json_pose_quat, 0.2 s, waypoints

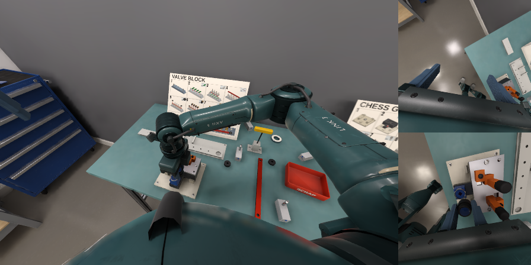R 354 16 968, 0 0 -100, 90 -45 0, 30. L 403 400 1210, 24 9 -97, 34 -94 0, 110. Base. Head -10 45. Camera 109 -14 1397, 70 -12 -71, -17 -98 0
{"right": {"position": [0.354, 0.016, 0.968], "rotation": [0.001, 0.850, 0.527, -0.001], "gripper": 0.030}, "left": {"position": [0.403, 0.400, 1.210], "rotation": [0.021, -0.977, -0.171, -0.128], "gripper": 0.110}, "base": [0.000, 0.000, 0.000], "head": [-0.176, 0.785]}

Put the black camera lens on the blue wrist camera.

{"right": {"position": [0.357, 0.034, 0.961], "rotation": [-0.002, 0.819, 0.574, 0.002], "gripper": 0.000}}
